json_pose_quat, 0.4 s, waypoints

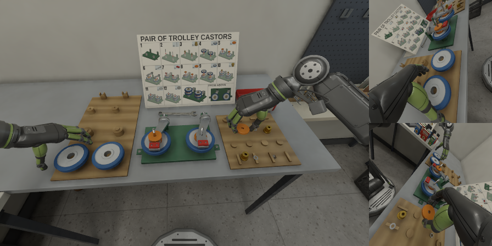R 426 -188 101, 0 1 -100, 0 100 1, 37, tips 15 19 124, 24 71 125, 6 72 125, -10 42 57, -22 41 52. L 355 364 60, 1 0 -100, -69 72 -1, 96, tips 15 19 119, 21 -113 120, 4 -114 121, -12 -114 117, -28 -111 97. Base. Head 0 48. Camera 100 1 489, 67 0 -74, 0 -100 0
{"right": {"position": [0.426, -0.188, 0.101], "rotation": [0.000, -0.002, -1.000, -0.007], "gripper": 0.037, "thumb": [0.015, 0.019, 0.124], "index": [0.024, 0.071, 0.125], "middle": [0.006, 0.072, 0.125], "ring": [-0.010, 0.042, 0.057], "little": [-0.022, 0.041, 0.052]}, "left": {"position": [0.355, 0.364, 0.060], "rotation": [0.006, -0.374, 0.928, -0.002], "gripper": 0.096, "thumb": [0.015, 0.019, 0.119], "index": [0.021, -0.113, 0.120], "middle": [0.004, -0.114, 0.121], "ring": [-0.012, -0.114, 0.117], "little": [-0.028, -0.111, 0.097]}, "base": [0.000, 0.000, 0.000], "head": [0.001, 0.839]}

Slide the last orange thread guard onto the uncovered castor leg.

{"right": {"position": [0.419, -0.084, 0.144], "rotation": [0.002, 0.027, -1.000, -0.008], "gripper": 0.022, "thumb": [0.015, 0.028, 0.123], "index": [0.023, 0.067, 0.124], "middle": [0.006, 0.067, 0.124], "ring": [-0.010, 0.043, 0.056], "little": [-0.022, 0.041, 0.051]}, "left": {"position": [0.355, 0.365, 0.060], "little": [-0.028, -0.111, 0.098]}, "head": [0.004, 0.837]}
